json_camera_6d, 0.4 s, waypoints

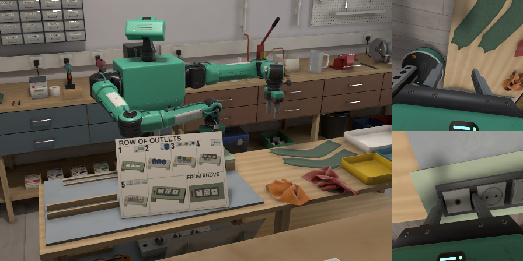R 71 89 1964, 0 92 38, -94 13 -32, 63. L 372 -84 2084, -1 93 38, 33 36 -87, 64. Base. Camera 942, 0 -92 -39
{"right": {"position": [0.071, 0.089, 1.964], "rotation": [0.341, 0.360, -0.868, -0.940, 0.127, -0.316], "gripper": 0.063}, "left": {"position": [0.372, -0.084, 2.084], "rotation": [0.944, -0.118, 0.308, 0.330, 0.361, -0.873], "gripper": 0.064}, "base": [0.000, 0.000, 0.000]}

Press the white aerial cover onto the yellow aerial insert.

{"right": {"position": [0.068, 0.064, 1.954], "rotation": [0.342, 0.359, -0.868, -0.940, 0.128, -0.317], "gripper": 0.063}, "left": {"position": [0.372, -0.084, 2.084], "rotation": [0.944, -0.120, 0.307, 0.330, 0.360, -0.873], "gripper": 0.064}, "base": [0.000, 0.000, 0.000]}
